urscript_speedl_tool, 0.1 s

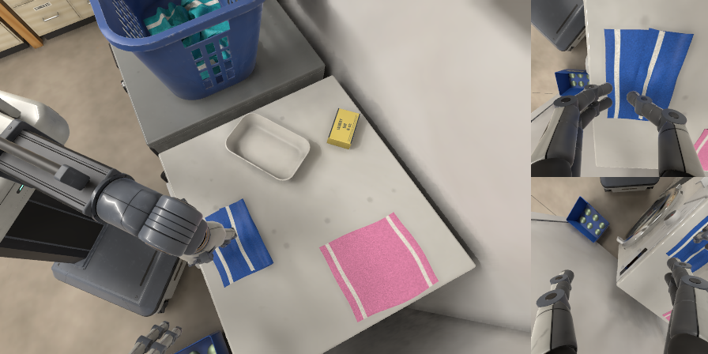R -214 484 -139, 0 100 0, 33 0 95, 126, tips 0 -75 146, 12 74 147, -12 74 147. L -155 606 74, -1 100 0, 89 1 45, 20, tips 0 19 145, 12 -18 146, -12 -18 147. Camera 1508, -7 93 36, 100 7 0

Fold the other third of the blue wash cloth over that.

speedl(in_tool([0.000, 0.000, 0.000, 0.00, 0.00, 0.00]), a=5) # right
rq_move(0) # right
set_thumb([0.000, 0.000, 0.000]) # right
set_index([0.000, 0.000, 0.000]) # right
set_middle([0.000, 0.000, 0.000]) # right
speedl(in_tool([0.008, -0.010, 0.026, 0.00, 0.00, 0.00]), a=5) # left
rq_move(215) # left
set_thumb([0.000, 0.000, 0.000]) # left
set_index([0.000, 0.000, 0.000]) # left
set_middle([0.000, 0.000, 0.000]) # left
